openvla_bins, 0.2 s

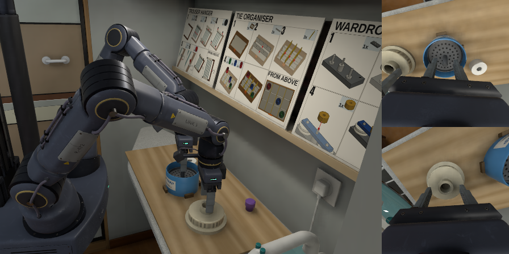R 47 212 845, -4 92 39, -14 -39 91, 70. L -28 127 991, -4 92 39, -14 -39 91, 40. Camera 1466, 4 -92 -39

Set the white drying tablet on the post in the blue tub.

128 128 128 128 128 128 162 132 103 131 128 128 128 93
